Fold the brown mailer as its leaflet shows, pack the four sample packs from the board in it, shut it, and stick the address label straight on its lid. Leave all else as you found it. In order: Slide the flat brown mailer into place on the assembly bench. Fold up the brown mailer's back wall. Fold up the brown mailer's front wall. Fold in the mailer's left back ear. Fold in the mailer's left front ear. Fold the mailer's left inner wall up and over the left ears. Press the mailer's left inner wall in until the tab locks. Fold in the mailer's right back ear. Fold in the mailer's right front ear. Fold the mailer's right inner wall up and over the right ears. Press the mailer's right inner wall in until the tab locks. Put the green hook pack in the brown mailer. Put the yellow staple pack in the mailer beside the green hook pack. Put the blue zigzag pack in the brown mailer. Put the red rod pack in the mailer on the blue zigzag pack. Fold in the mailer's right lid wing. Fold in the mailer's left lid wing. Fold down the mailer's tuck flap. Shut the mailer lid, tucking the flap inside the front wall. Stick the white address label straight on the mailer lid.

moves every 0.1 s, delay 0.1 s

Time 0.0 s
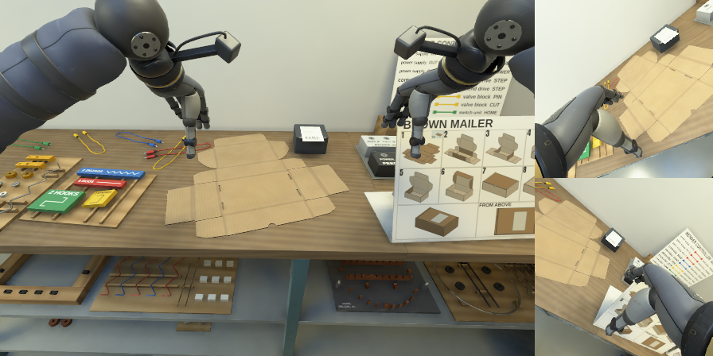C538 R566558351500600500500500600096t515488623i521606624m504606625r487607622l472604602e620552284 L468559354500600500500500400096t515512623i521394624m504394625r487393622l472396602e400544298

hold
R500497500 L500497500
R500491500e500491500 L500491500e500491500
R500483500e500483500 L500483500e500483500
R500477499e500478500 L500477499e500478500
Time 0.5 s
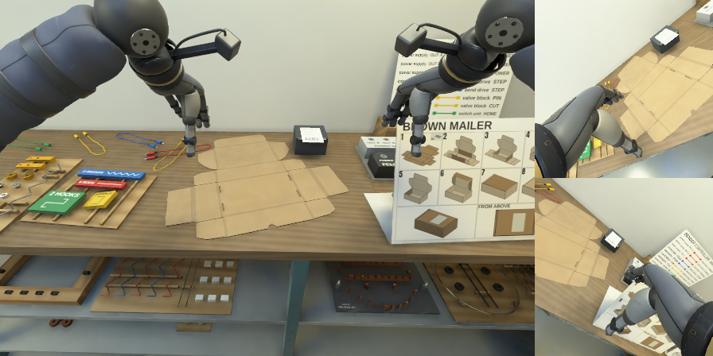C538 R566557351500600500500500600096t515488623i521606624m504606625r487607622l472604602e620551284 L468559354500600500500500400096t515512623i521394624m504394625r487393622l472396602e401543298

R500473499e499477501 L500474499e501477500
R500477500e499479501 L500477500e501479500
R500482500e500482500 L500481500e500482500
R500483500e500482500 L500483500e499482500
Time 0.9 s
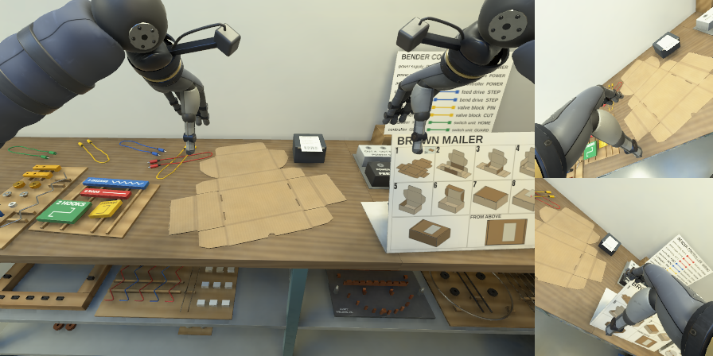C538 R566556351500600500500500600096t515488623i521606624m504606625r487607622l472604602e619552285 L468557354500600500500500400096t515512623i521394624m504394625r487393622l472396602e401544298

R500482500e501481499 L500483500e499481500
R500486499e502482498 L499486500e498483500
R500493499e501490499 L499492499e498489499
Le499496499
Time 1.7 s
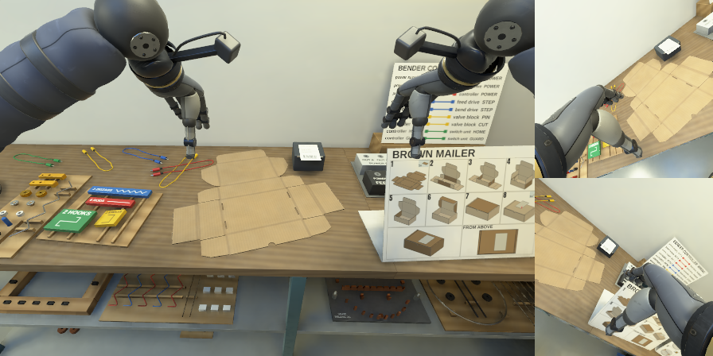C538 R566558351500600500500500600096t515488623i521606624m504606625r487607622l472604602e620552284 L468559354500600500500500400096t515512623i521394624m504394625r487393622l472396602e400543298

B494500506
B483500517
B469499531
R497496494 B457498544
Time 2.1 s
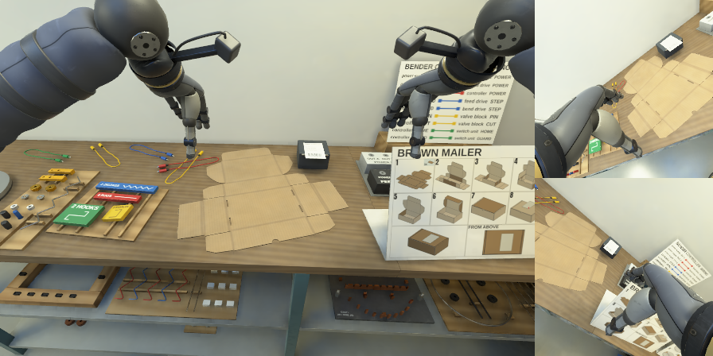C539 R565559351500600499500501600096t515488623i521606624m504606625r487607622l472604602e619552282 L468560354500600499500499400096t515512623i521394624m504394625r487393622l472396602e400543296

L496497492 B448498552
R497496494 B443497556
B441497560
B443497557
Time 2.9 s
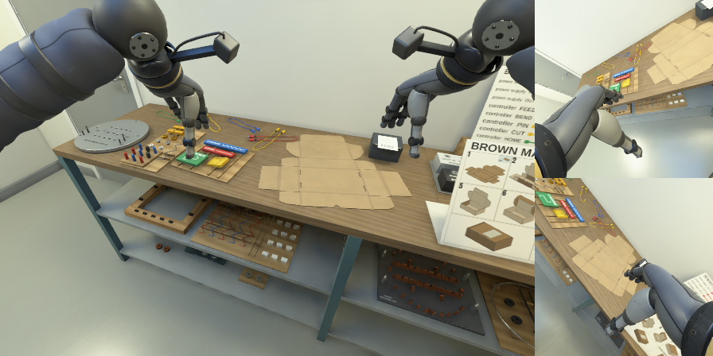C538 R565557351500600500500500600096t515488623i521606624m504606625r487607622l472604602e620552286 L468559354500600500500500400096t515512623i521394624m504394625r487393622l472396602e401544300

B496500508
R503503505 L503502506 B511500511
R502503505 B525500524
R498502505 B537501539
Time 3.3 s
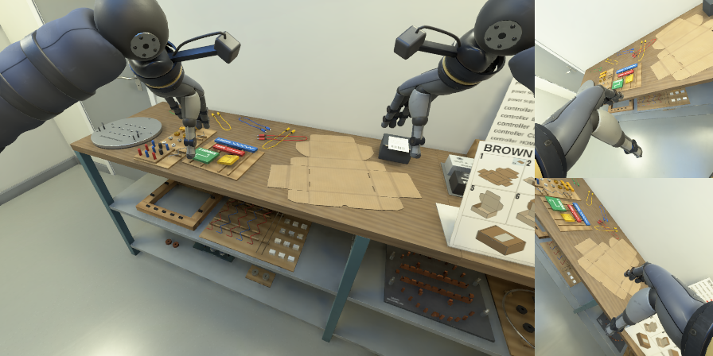C538 R565557351500600500500500600096t515488623i521606624m504606625r487607622l472604602e619552285 L468559354500600500500500400096t515512623i521394624m504394625r487393622l472396602e399543299

R495501505 B547502552
L495502503 B555503559
B559503561
R499500501 L499501501 B559503560
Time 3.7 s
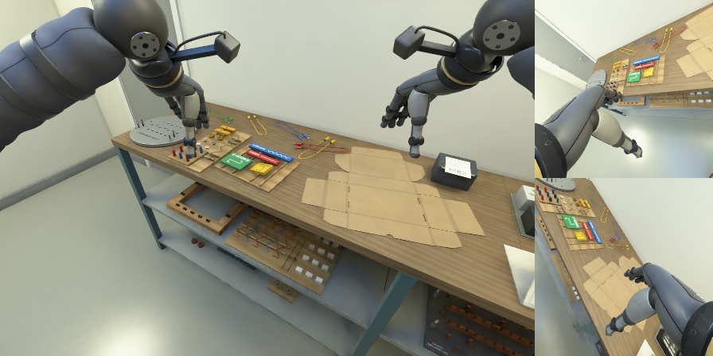C538 R565558351500600500500500600096t515488623i521606624m504606625r487607622l472604602e621552278 L467560354500600500501500400096t515512623i521394624m504394625r487393622l472396602e402543297

B555503556
B548502549
B538501539
B525501527
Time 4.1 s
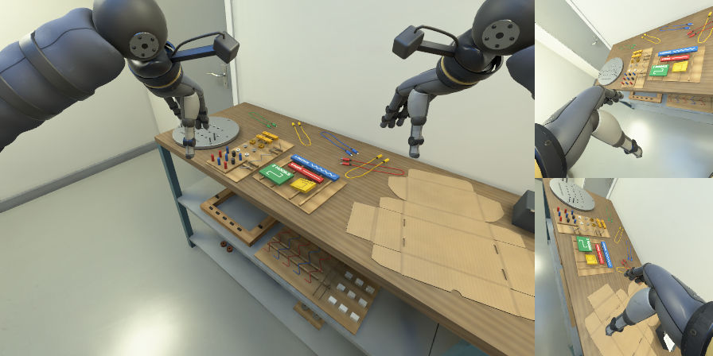C539 R565558351500600499500501600096t515488623i521606624m504606625r487607622l472604602e621551281 L467560354500600499500499400096t515512623i521394624m504394625r487393622l472396602e401543296

R502498495 L502497495 B512500513
R504498494 L503497495 B503500497
B501500483
B503500471
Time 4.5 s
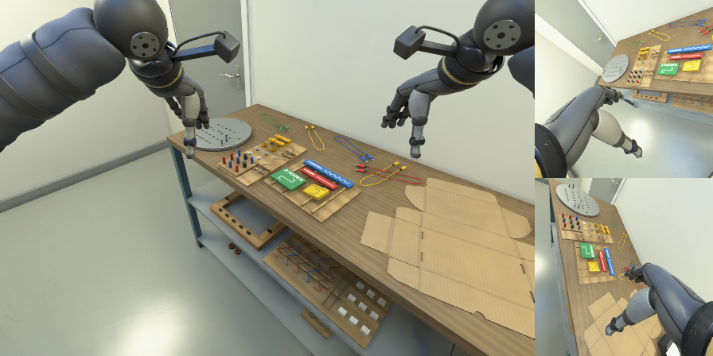C538 R566557351500600500500500600096t515488623i521606624m504606625r487607622l472604602e620552285 L468559354500600500500500400096t515512623i521394624m504394625r487393622l472396602e401543299

L502501502 B506500461
R501502503 L502502504 B508500452
B509500443
B509500435
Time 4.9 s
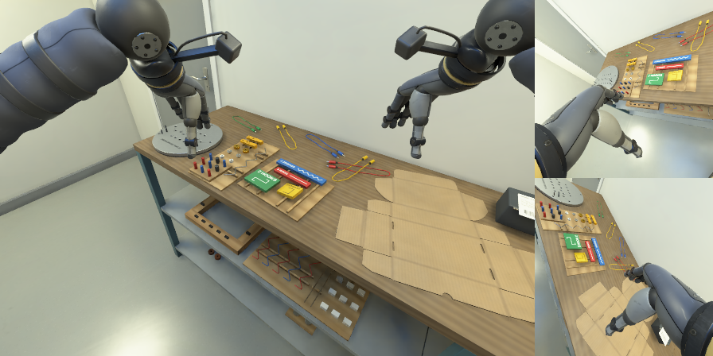C538 R566558351500600500500500600096t515488623i521606624m504606625r487607622l472604602e620552283 L468560354500600500500500400096t515512623i521394624m504394625r487393622l472396602e401543298

R502499497 L502498497 B510500430
B511499426
B511499424
B511499425
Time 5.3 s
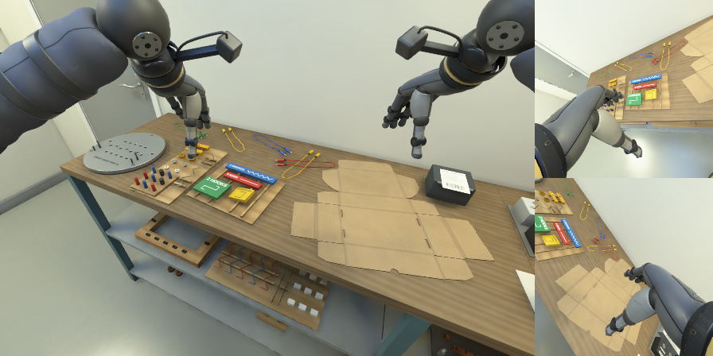C538 R566558351500600500500500600096t515488623i521606624m504606625r487607622l472604602e620552284 L468559354500600500500500400096t515512623i521394624m504394625r487393622l472396602e401543298

L500500500 B511499428
B510499431
B509499437
B508500445
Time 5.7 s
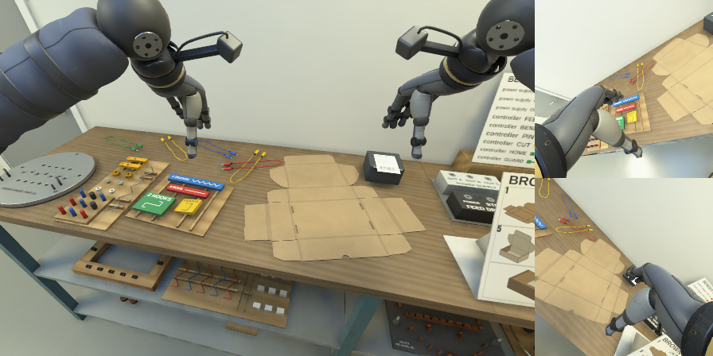C538 R566558351500600500500500600096t515488623i521606624m504606625r487607622l472604602e620552284 L468559354500600500500500400096t515512623i521394624m504394625r487393622l472396602e401543298

B507500454
B506500464
L498500499 B504500475
R498499500 L498499499 B502500487
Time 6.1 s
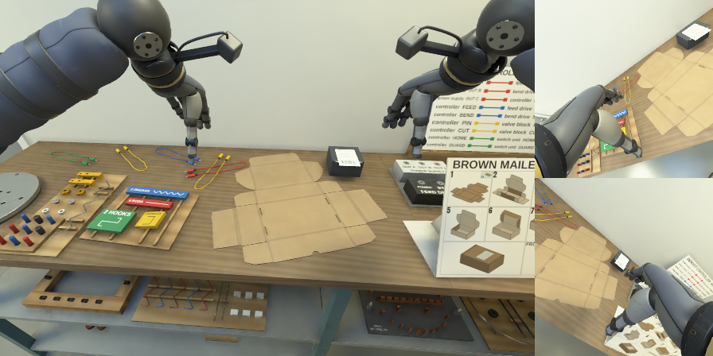C538 R566558351500600500500500600096t515488623i521606624m504606625r487607622l472604602e620552284 L468559354500600500500500400096t515512623i521394624m504394625r487393622l472396602e400543298

R497499500 L497499499
hold
hold
hold
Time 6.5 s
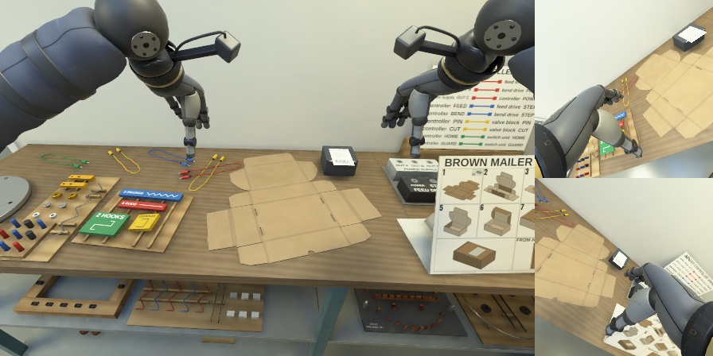C538 R565558351500600500500500600096t515488623i521606624m504606625r487607622l472604602e620552284 L468559354500600500500500400096t515512623i521394624m504394625r487393622l472396602e401543298

hold
R501500500
hold
hold
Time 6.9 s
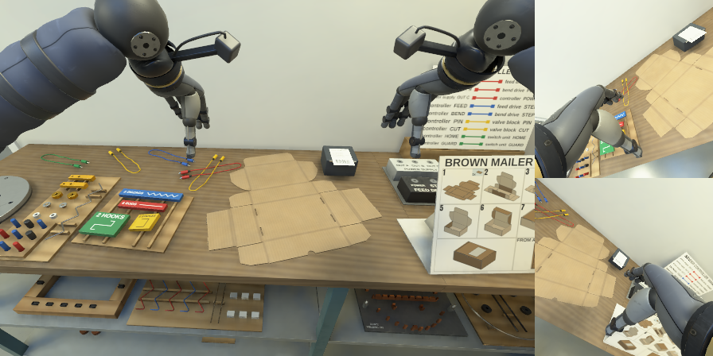C538 R565558351500600500500500600096t515488623i521606624m504606625r487607622l472604602e620552284 L468559354500600500500500400096t515512623i521394624m504394625r487393622l472396602e400543298

hold
R499500500500500501500
R496502500500501503500
R492504499499501506500
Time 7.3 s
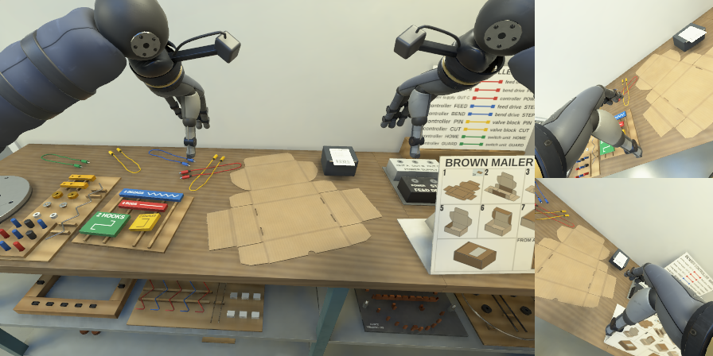C538 R564558351497600500501500600096t515488623i521606624m504606625r487607622l472604602e620552284 L468559354500600500500500400096t515512623i521394624m504394625r487393622l472396602e400543298

R487505499498501510500e501502499
R483506499497503513500e502502498
R480506498496504517500e502504498
R476507497494505520500e502506498
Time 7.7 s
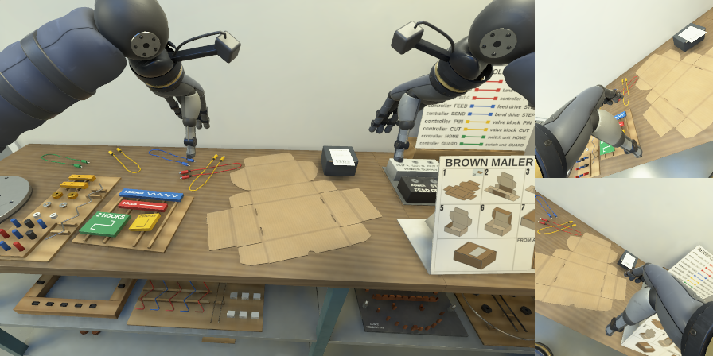C538 R557560351478598496504505600096t515488623i521606624m504606625r487607622l472604602e620553284 L468559354500600500500500400096t515512623i521394624m504394625r487393622l472396602e400543298

R473506496493506523500e502507498
R470504494491507526500e503508497
R468502493487509529500e503511498
R468499492484510532500e503511496
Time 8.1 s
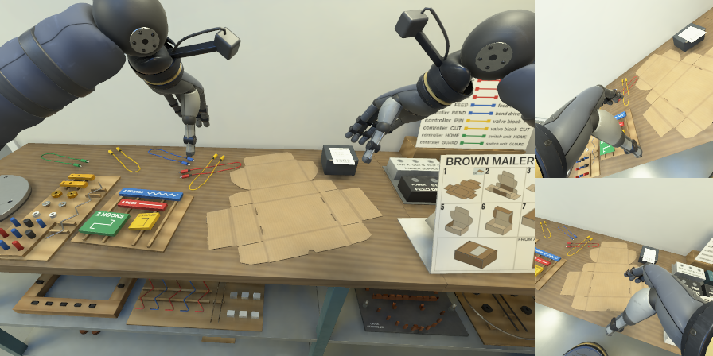C538 R542562348442580487510522597096t515488623i521606624m504606625r487607622l472604602e621557283 L468559354500600500500500400096t515512623i521394624m504394625r487393622l472396602e400543298

R469496492481512534500e504510495
R471493492477513535500e504511495
R474488494473514537500e504511495
R478485496468515538500e505511493
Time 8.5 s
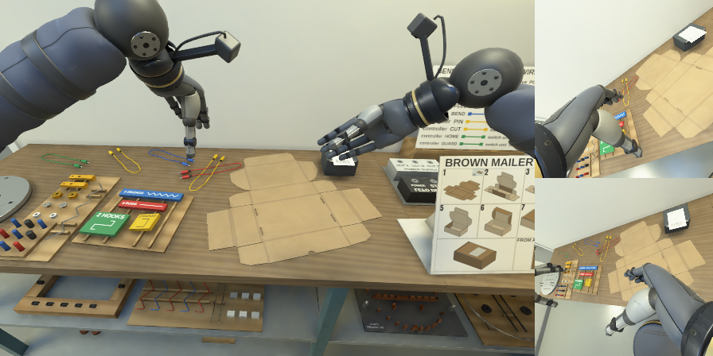C538 R526555344404524484504564577096t515488623i521606624m504606625r487607622l472604602e623561281 L468559354500600500500500400096t515512623i521394624m504394625r487393622l472396602e401543298

R483483499465516538500e504512494
R489482503461516538500e504512493
R496484508457515539500e504512493
R503486513455515539500e505511491
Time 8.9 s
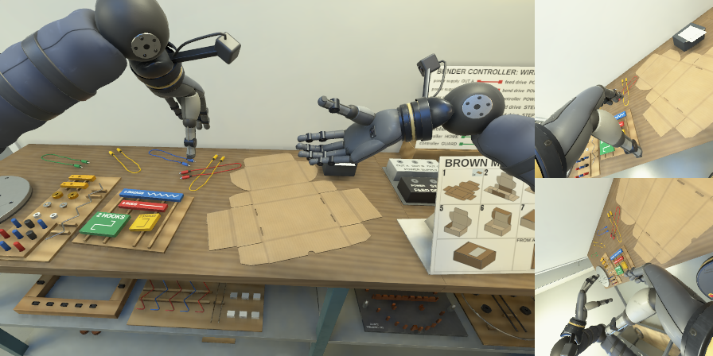C538 R522546348408463513468590529096t515488623i521606624m504606625r487607622l472604602e625567278 L468560354500600500500500400096t515512623i521394624m504394625r487393622l472396602e400543298

R508492517453514539500e505513491
R513496520451513539500
R517503522450512538500
R521510523450511538500
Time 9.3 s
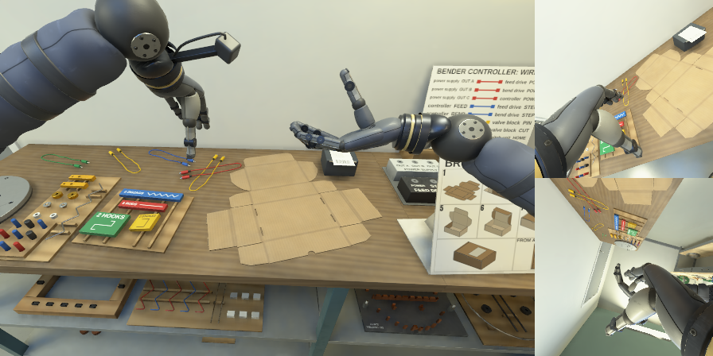C538 R528544358440447560426565484096t515488623i521606624m504606625r487607622l472604602e626571275 L468559354500600500500500400096t515512623i521394624m504394625r487393622l472396602e400543298

R523517523451511539500
R524523521452511538500
R524529519454511537500
R523533516456511536500
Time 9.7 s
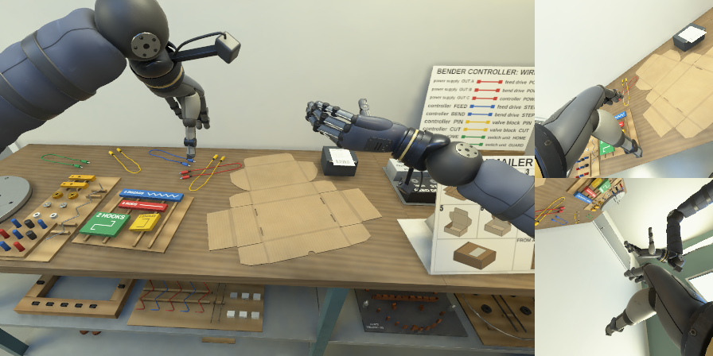C538 R542557370480490598403485479096t515488623i521606624m504606625r487607622l472604602e628575271 L468559354500600500500500400096t515512623i521394624m504394625r487393622l472396602e400543298

R522536513459511535500
R521537509462511534500e503507492
R519538505464512532500e503506492
R517537502467512530500e502505493
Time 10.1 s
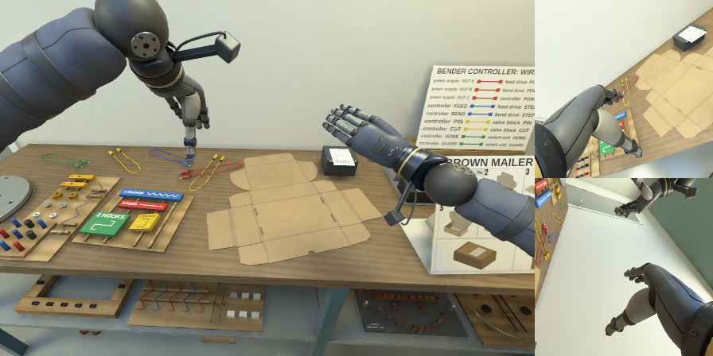C538 R551573373490534593421440513096t515488623i521606624m504606625r487607622l472604602e629578267 L468559354500600500500500400096t515512623i521394624m504394625r487393622l472396602e400543298

R515536500471512527500e503503493
R514533498474512524500
R512530496477511521500
R510525496481510517500
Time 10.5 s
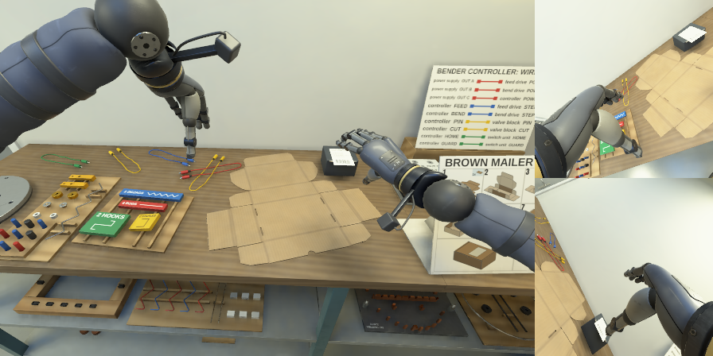C538 R557590372485565575453429552096t515488623i521606624m504606625r487607622l472604602e630580264 L468559354500600500500500400096t515512623i521394624m504394625r487393622l472396602e400543298

R507522495484509514500
R506517495487507511500
R504513496491505508500
R503508498494504505500e501498499
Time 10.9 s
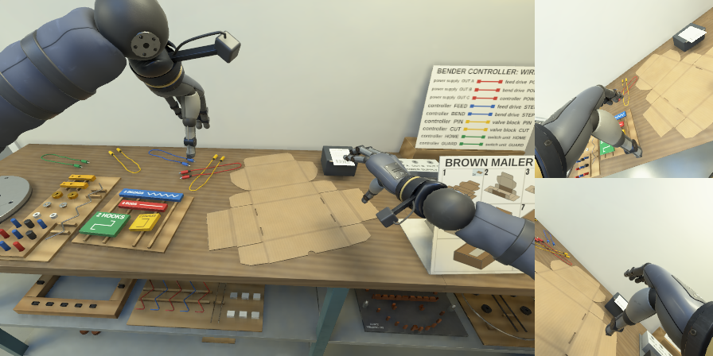C538 R559598369480575562472434570096t515488623i521606624m504606625r487607622l472604602e630581263 L468559354500600500500500400096t515512623i521394624m504394625r487393622l472396602e400543298

R501504499497502503500e501497500
hold
hold
hold
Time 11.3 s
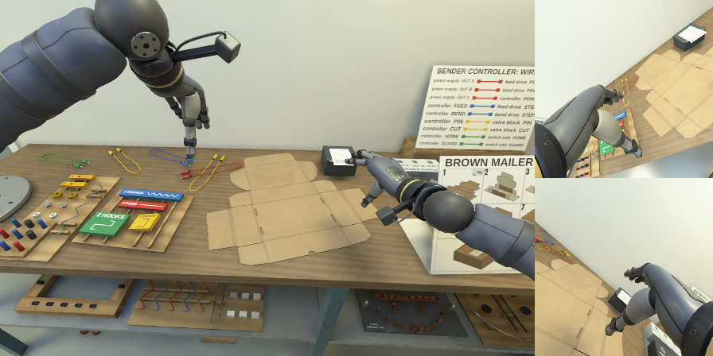C538 R560599369479577561475436573096t515488623i521606624m504606625r487607622l472604602e631580263 L468559354500600500500500400096t515512623i521394624m504394625r487393622l472396602e400543298

hold
R503508511494503498500 L499520508499499500500
R506517522488505497500 L498541516
R505521527486505498500 L497550520498499500500
R505521527485506498500 L498549519498498500500
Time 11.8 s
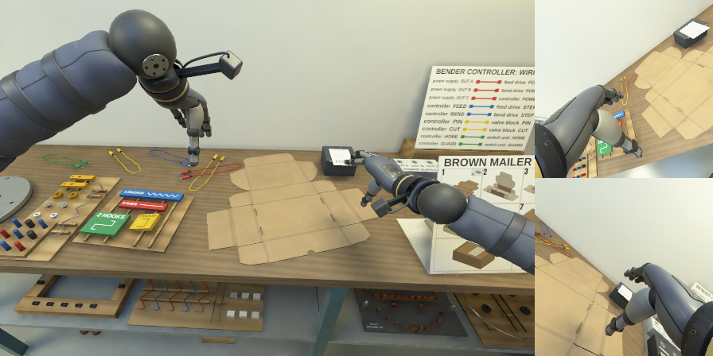C538 R562605375484584552478445581096t515488623i521606624m504606625r487607622l472604602e627579271 L467571359500600499502499400096t515512623i521394624m504394625r487393622l472396602e400551300

R507520526485506497500 L499547517499498500500e500521502
R508519525486506497500 L499546517499498500500e502518502
R507520525487506497500 L498546517
R506521526486506497500 L498547518499499499500
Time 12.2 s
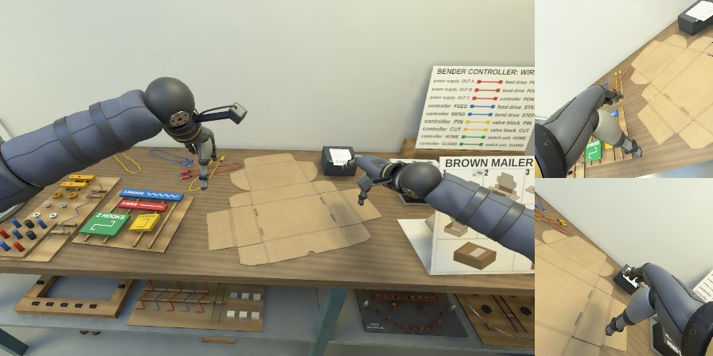C538 R565614386491594533484466593096t515488623i521606624m504606625r487607622l472604602e619578283 L467591367500600496504496400096t515512623i521394624m504394625r487393622l472396602e401559301

R506520527486506497500 L498547519499498499500
R506520526486506497500e470494528 L498548518499498500500
R507520526486506497500 L498547517499498500500
R508520525487506497500 L498545517499499500500
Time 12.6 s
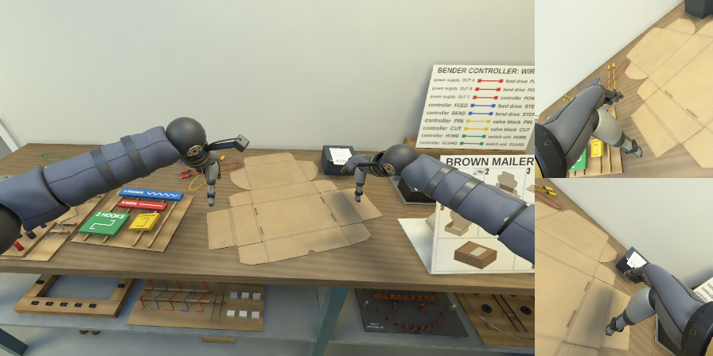C538 R568624397497599512492488599096t515488623i521606624m504606625r487607622l472604602e605577296 L466613375500600493507493400096t515512623i521394624m504394625r487393622l472396602e405570302

R506518522489505498500 L499539515499499500500
R505514519491504498500 L499532512
R505513516492504498500 L499528510500499500500e510511503
R503508509495503498500 L499518506e506504502
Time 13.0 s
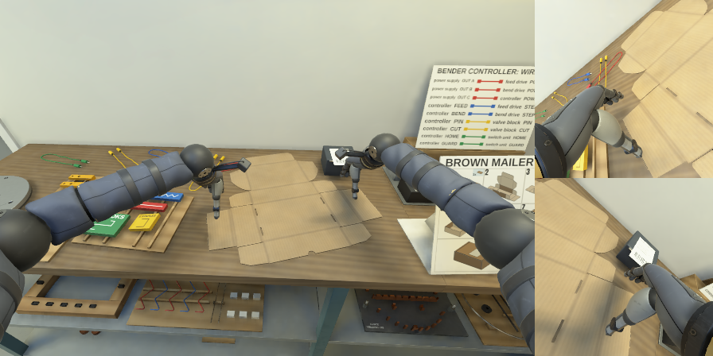C538 R571632406499600494498506600096t515488623i521606624m504606625r487607622l472604602e585576307 L465630381501600492508492401096t515512623i521394624m504394625r487393622l472396602e410577303

R501502503 L499506502
hold
hold
hold
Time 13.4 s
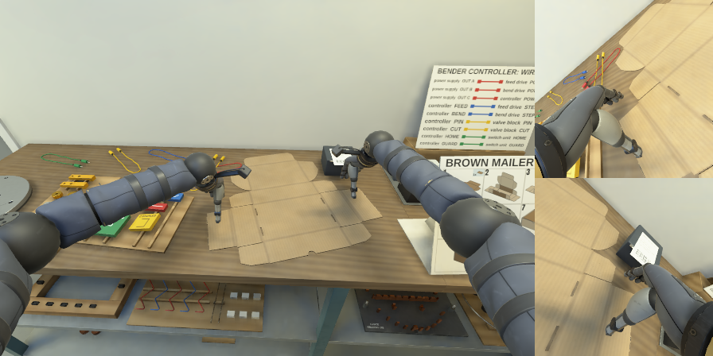C538 R571633407500600491500509600096t515488623i521606624m504606625r487607622l472604602e582575308 L465633382501600492509492401096t515512623i521394624m504394625r487393622l472396602e410577304

hold
R500510500 L500510500
R500520498 L501519498
R501523498 L501523497
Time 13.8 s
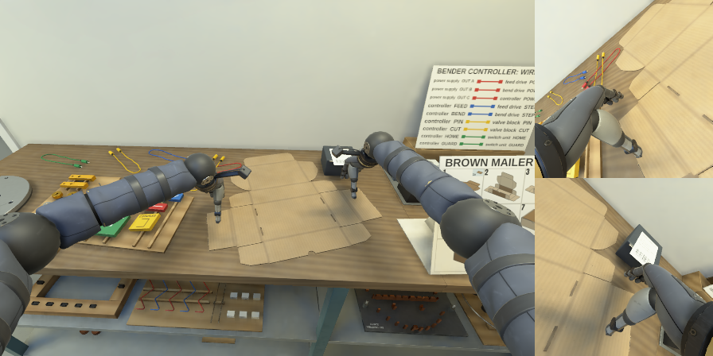C538 R571637407501600491500509600096t515488623i521606624m504606625r487607622l472604602e581577308 L465637382500600492509492401096t515512623i521394624m504394625r487393622l472396602e411579303

R501520497 L501521496
R502513490 L503513490
R504504483 L504504484
R503502478 L499502483499501500500
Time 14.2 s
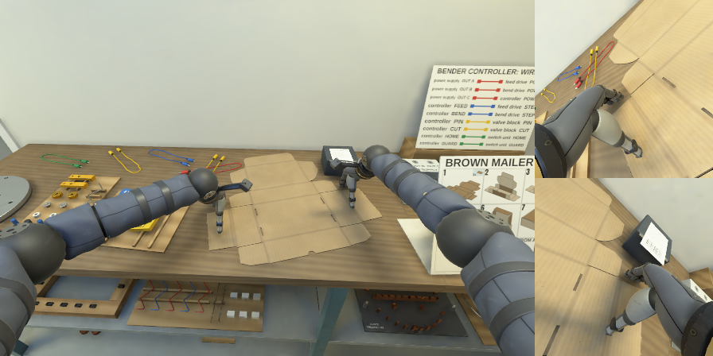C538 R572643404501600492500508600096t515488623i521606624m504608625r487607622l472604602e588581305 L466643379501600493509492401096t515512623i521394624m504392625r487393622l472396602e410582302

R500502476499499500500 L494502486499502500500m500503501
R497502476m500497501e528499486 L492502488499503500500
R496502475m500496501 L490502488498503500500
R496502475498499500500m500495501 L490502488498503500500m500504501
